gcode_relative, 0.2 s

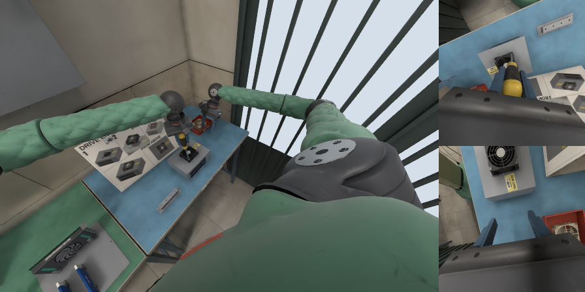R 679 -401 164, -11 41 -90, 96 28 1, 66. L 585 -202 254, -1 -1 -100, 28 96 -1, 29. Base. Head -38 50. Camera 123 -55 771, 50 -39 -77, -62 -79 0

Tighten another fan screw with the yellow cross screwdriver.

T2 G91 G1 X0.7 Y0.0 Z0.0 A0.1 B0.1 C-2.9 S0.0
